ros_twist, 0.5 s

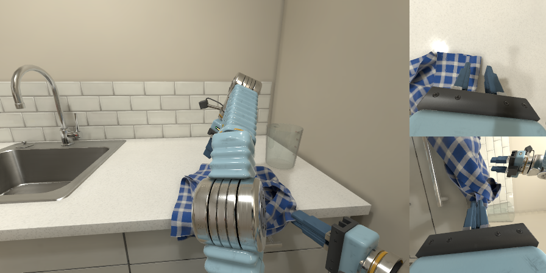R 221 398 912, -37 93 -7, -2 7 100, 3. L 52 636 987, -34 30 -89, 60 80 3, 34. Camera -20 96 1203, 9 95 -29, 100 -9 0

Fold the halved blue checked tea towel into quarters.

right_twist: {linear: {x: 0.000, y: 0.000, z: 0.000}, angular: {x: 0.00, y: 0.00, z: 0.00}}
right_gripper: {position: 0.000}
left_twist: {linear: {x: -0.005, y: 0.007, z: -0.001}, angular: {x: -0.02, y: 0.07, z: -0.02}}
left_gripper: {position: 0.034}
